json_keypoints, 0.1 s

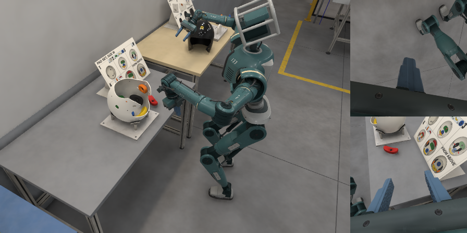R 452 -410 313, 50 67 -55, 85 -48 20, 57. L 390 323 247, -25 -6 -97, -68 -70 22, 0. Base. Camera 334 1334 1151, 5 -73 -68, -99 -11 4
{"right": {"points": [391.5, -490.0, 378.6, 419.0, -391.4, 305.0, 485.0, -428.9, 320.2]}, "left": {"points": [420.5, 330.1, 363.0, 383.4, 316.4, 249.3, 397.0, 330.4, 244.9]}, "base": [0.0, 0.0, 0.000]}

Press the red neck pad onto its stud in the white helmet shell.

{"right": {"points": [391.6, -490.1, 378.8, 418.9, -391.5, 305.1, 485.0, -428.9, 320.2]}, "left": {"points": [420.1, 330.1, 363.2, 383.3, 316.4, 249.4, 396.9, 330.3, 245.0]}, "base": [12.0, 26.1, -0.106]}
